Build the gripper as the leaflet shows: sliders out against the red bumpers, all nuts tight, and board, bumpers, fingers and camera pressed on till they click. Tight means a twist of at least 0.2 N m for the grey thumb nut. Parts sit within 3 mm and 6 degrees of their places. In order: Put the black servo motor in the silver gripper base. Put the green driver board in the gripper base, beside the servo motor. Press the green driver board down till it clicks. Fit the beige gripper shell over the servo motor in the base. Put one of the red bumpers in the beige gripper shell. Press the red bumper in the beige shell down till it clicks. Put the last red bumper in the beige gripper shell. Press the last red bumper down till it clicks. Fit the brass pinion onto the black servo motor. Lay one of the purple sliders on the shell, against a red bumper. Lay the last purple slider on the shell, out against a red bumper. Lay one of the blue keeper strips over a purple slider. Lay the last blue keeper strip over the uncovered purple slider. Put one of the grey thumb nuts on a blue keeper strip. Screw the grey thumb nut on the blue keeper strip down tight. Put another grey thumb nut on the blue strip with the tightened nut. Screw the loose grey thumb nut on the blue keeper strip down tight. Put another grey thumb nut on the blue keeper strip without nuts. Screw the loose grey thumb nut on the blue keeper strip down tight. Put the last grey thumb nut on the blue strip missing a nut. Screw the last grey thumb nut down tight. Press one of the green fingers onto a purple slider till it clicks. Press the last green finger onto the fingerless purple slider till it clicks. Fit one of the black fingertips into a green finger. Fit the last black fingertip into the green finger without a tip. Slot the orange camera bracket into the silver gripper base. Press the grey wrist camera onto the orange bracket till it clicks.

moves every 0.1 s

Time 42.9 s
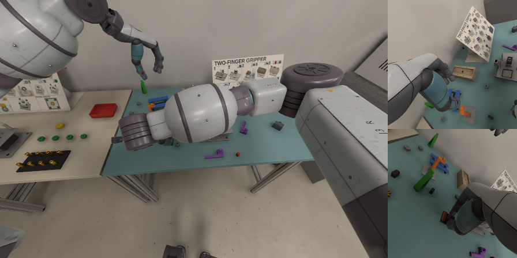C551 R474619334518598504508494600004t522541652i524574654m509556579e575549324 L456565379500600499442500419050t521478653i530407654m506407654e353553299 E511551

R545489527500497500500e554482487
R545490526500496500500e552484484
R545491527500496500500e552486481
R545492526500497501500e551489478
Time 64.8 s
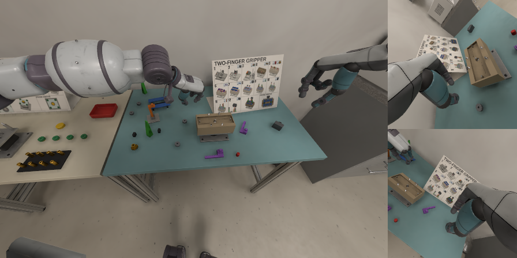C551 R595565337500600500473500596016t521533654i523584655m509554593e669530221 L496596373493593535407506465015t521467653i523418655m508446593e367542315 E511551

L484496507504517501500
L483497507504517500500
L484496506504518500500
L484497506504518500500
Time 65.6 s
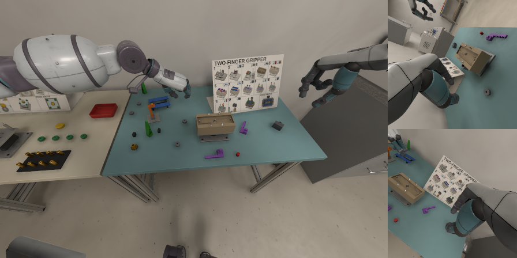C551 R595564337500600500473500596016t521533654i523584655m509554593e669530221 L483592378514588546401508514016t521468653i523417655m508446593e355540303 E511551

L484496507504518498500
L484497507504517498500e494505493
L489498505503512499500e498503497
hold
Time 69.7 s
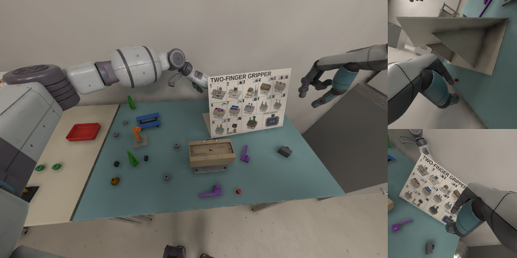C551 R595565337500600500473500596016t521533654i523584655m509554593e669530221 L518613415525586545406509534016t521468653i523417655m508446593e395555332 E511551

L548517515e546510517
L545515512e543509514
L541514510e538508510
L536512508e534506508
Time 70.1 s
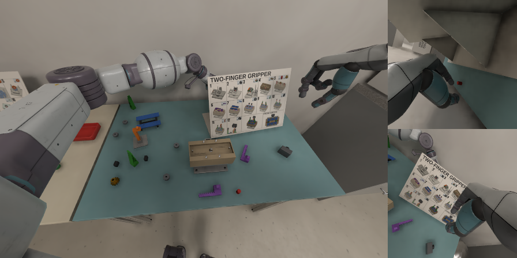C551 R595565337500600500473500596016t521533654i523584655m509554593e669530221 L536619421525586545406509534016t521468653i523417655m508446593e413558338 E511551

L532510506e530505506
L527509504e526505505
L524508503e523505503
L520507503e520504502
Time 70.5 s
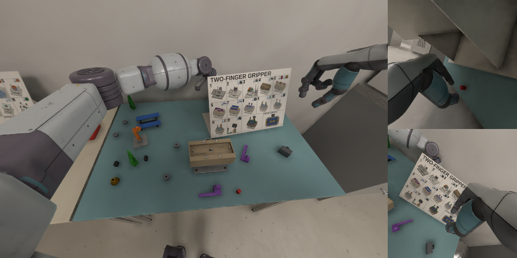C551 R595564337500600500473500596016t521533654i523584655m509554593e669530221 L548623423525585546406509534016t521468653i523417655m508446593e425560341 E511551

L517505502e517503502
L510504501e509502501
hold
hold
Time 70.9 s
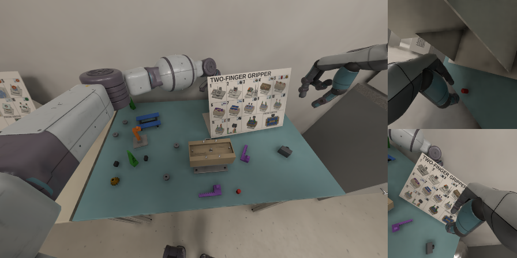C551 R595565337500600500473500596016t521533654i523584655m509554593e669530221 L552625423525585546406509534016t521468653i523417655m508446593e429561341 E511551

L500500500
hold
L501505500
L500512500500499499500
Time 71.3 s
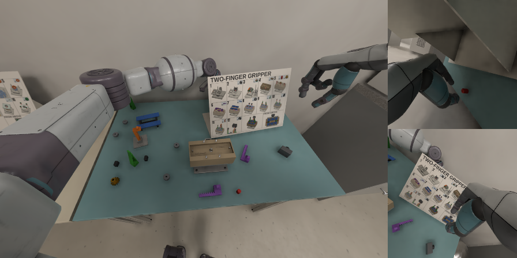C551 R595564337500600500473500596016t521533654i523584655m509554593e669530221 L552625424525585546406509534016t521468653i523417655m508446593e430562341 E511551

L500517500
L499516501
L500513501
L500512499
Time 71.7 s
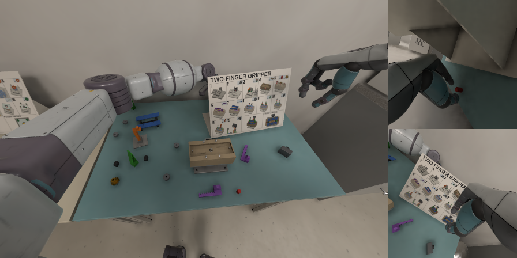C551 R595564337500600500473500596016t521533654i523584655m509554593e669530221 L552631424525585546406510533016t521468653i523417655m508446593e430566340 E511551

L501509499
hold
hold
hold
Lt500497500i500501500
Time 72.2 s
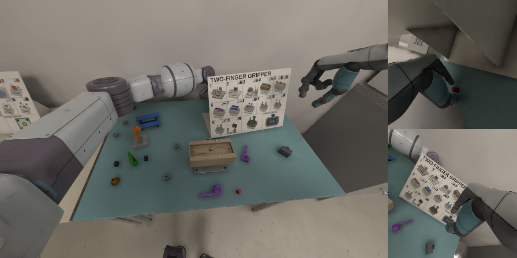C551 R595564337500600500473500596016t521533654i523584655m509554593e669530221 L552634424525585546406510533016t521468653i523417655m508446593e431568340 E511551

Lt500494500i500505500
hold
Lt500495500i501505500
Lt500496500i501505500
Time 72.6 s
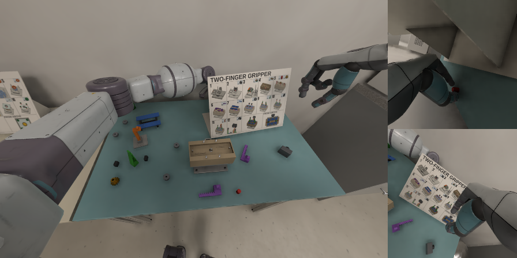C551 R595564337500600500473500596016t521533654i523584655m509554593e669530221 L552634424525585546406510533008t521462653i523422655m508446593e431568340 E511551

Lt500496500i501505500
Lt500496500i500505500
Lt500496500i500505500
Lt500498499i500502499
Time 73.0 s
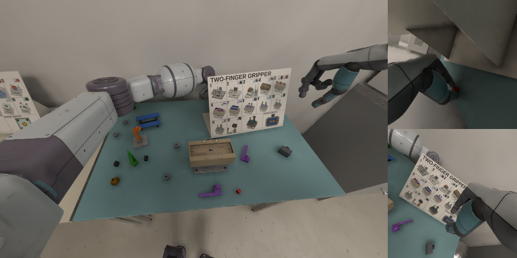C551 R595564337500600500473500596016t521533654i523584655m509554593e669530221 L552634424525585546406510533003t521459654i524426655m508446593e431568340 E511551

Lt501495498i501505498m500500498
Lt501491497i502508497m500501496
hold
Li501508498m500500496
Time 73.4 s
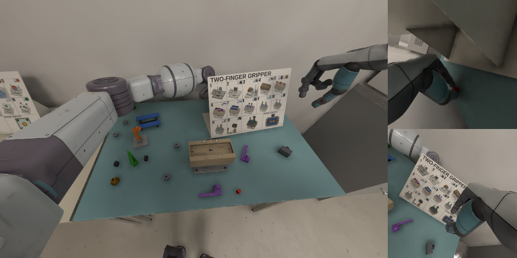C551 R595564337500600500473500596016t521533654i523584655m509554593e669530221 L552634424525585546406510533001t522458653i525427655m509446590e431568340 E511551

L500498500m500500496
L500496500m500500496
L500491500m500500496e499491502
L500487500
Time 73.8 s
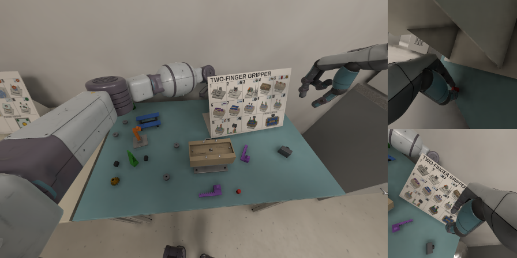C551 R595564337500600500473500596016t521533654i523584655m509554593e669530221 L552632423525585546406510533001t521458653i524427655m509446585e430566340 E511551

L500481500m500500496
L500481499
L500486500m500500496
hold
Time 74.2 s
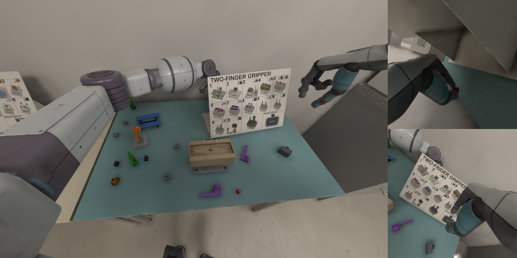C551 R595565337500600500473500596016t521533654i523584655m509554593e669530221 L553625424525585546406510533001t521458653i524427655m509446581e429562341 E511551

Li501508497m500499498
hold
hold
L489496499
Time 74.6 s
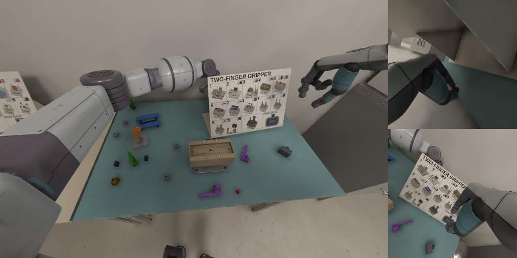C551 R595565337500600500473500596016t521533654i523584655m509554593e669530221 L552625424525585546406510533001t521458653i524428654m509445579e429562341 E511551

L478493497e478493498
L467489496
L463488494
L457488492
